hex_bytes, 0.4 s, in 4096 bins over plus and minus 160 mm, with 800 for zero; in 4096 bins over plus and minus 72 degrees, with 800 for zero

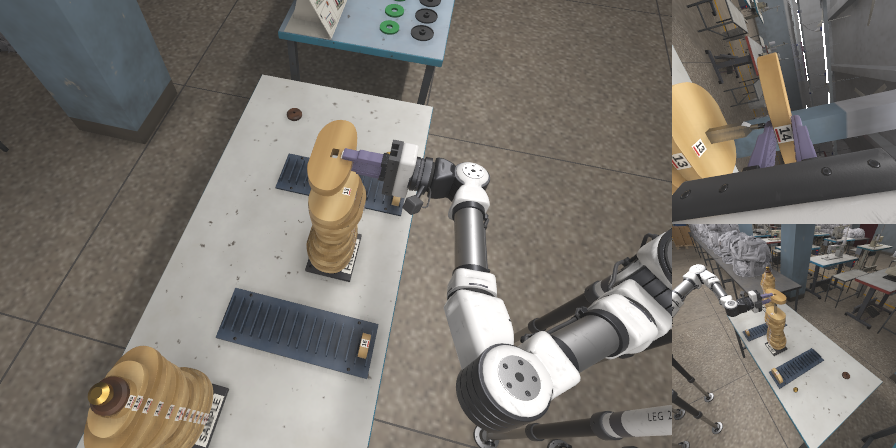R 29 609 473, -97 0 25, 0 -100 0, 21. Base. Camera 1057, 1 88 48, 100 -1 0

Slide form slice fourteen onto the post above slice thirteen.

7E67118088037F3800FFF800800800
